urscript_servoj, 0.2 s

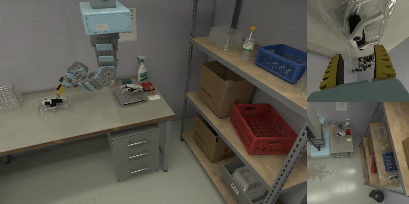R joints 13 4 -30 20 -14 -34 -90, 560 385 150, -4 71 -71, -100 -5 0, 74. Torso joints 359. Base. Camera -1091 128 1043, 78 -27 -56, -33 -94 0
servoj([0.2291, 0.0696, -0.5309, 0.3526, -0.2425, -0.5872, -1.5779])
rq_move(50)
set_torso([0.359])
set_base([0.000, 0.000, 0.0000])

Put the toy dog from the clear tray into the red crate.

servoj([0.2370, 0.0702, -0.5289, 0.3449, -0.2365, -0.5794, -1.5748])
rq_move(52)
